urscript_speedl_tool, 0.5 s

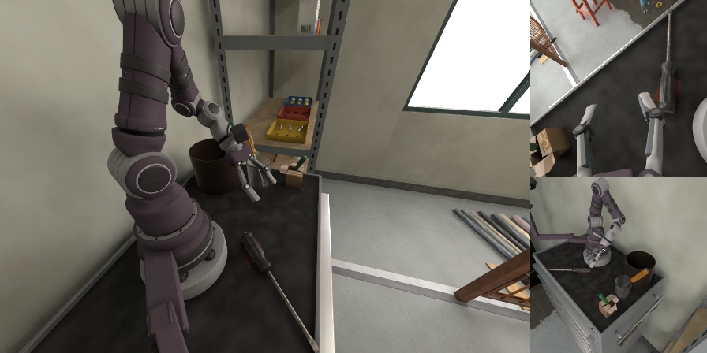R -6 263 301, 57 75 -34, -61 11 -78, 49. Camera 1360, 0 61 79, 100 0 0

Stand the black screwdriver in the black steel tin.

speedl(in_tool([-0.044, 0.111, 0.091, -0.43, 0.05, 0.26]), a=5)
rq_move(120)
